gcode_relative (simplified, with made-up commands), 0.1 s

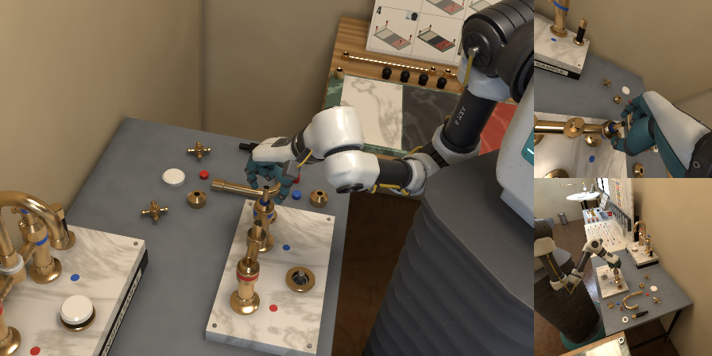R 287 -348 179, 1 -2 -100, 45 -89 3, 24, tips 15 19 125, 15 74 125, 6 43 74, -10 40 66, -22 39 60. Base. Camera 701 304 938, -39 -62 -69, -88 46 8

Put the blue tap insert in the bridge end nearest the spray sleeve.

G91 G1 X-0.8 Y-0.5 Z5.8 A0.0 B0.0 C0.0 S24.2
